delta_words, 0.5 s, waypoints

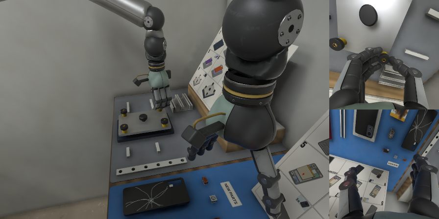R 99 270 226, 0 100 0, -57 0 82, 126, tips 0 -75 145, 23 74 147, 0 74 147, -23 74 147. L -41 395 684, 0 100 -1, -43 0 90, 21, tips 0 19 144, 23 -13 145, 0 -19 146, -23 -12 145. Base. Camera 464, -3 53 85, 100 5 0

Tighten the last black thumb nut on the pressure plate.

R right 0t500500500i500500500m500500500r500500500 L left 1 near 1 cw 68 close 15t500493498i500500500m500506498r500500500 B500500500
